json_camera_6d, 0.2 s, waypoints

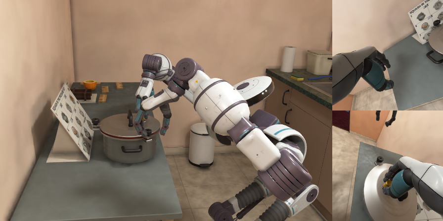R -101 16 1585, -4 94 34, -38 31 -87, 17, tips 21 38 153, 34 74 154, 9 78 154. L -46 73 1195, -4 94 34, 98 -2 18, 47, tips 22 -24 153, 34 -91 155, 9 -91 154. Base. Camera 762, 4 -94 -34
{"right": {"position": [-0.101, 0.016, 1.585], "rotation": [0.926, 0.161, -0.342, -0.376, 0.307, -0.874], "gripper": 0.017, "thumb": [0.021, 0.038, 0.153], "index": [0.034, 0.074, 0.154], "middle": [0.009, 0.078, 0.154]}, "left": {"position": [-0.046, 0.073, 1.195], "rotation": [-0.181, -0.341, 0.922, 0.983, -0.025, 0.183], "gripper": 0.047, "thumb": [0.022, -0.024, 0.153], "index": [0.034, -0.091, 0.155], "middle": [0.009, -0.091, 0.154]}, "base": [0.000, 0.000, 0.000]}

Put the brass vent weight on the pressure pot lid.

{"right": {"position": [-0.103, 0.017, 1.583], "rotation": [0.926, 0.161, -0.341, -0.376, 0.305, -0.875], "gripper": 0.002, "thumb": [0.021, 0.051, 0.150], "index": [0.033, 0.070, 0.153], "middle": [0.009, 0.071, 0.151]}, "left": {"position": [-0.046, 0.074, 1.195], "rotation": [-0.181, -0.342, 0.922, 0.983, -0.025, 0.183], "gripper": 0.047, "thumb": [0.021, -0.024, 0.153], "index": [0.034, -0.092, 0.155], "middle": [0.009, -0.092, 0.154]}, "base": [0.000, 0.000, 0.001]}
